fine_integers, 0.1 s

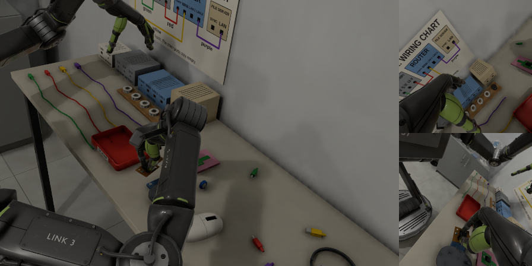R 412 -100 90, 0 0 -100, -21 98 0, 1, tips 12 34 124, 16 56 125, 7 45 65, -10 42 58, -22 41 53. L 483 216 239, 0 0 -100, -100 0 0, 96, tips 15 12 123, 21 -106 124, 4 -106 125, -13 -107 122, -28 -104 102. Base. Camera 153 -697 685, 44 67 -60, 87 -47 12
41178,-9969,9013,-3347,31233,-43,147,1209,3403,12387,1630,5627,12537,654,4474,6550,-971,4224,5822,-2195,4086,5277,48323,21564,23938,22207,-22203,-28,9600,1503,1197,12309,2111,-10565,12424,398,-10618,12530,-1256,-10691,12154,-2816,-10436,10223,0,0,0

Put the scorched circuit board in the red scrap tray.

40175,-4805,8954,-3342,31234,-16,0,2132,5413,11633,1930,3785,11741,654,4459,6326,-1072,4311,5643,-2140,4170,5166,48307,21611,23931,22201,-22200,-20,9600,1502,1196,12309,2112,-10565,12424,398,-10618,12530,-1256,-10691,12154,-2816,-10435,10223,2,8,0
